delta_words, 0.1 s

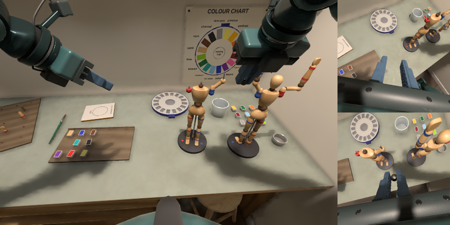R 188 183 337, 0 91 42, 100 0 0, 14. L -165 191 333, 41 77 50, 77 1 -64, 30. Base. Head 0 41. Camera 549, 0 66 75, 100 0 0

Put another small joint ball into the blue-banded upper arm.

R left 9 up 6 away 20 cw 3 close 14 L down 1 tipaway 0 B500500500
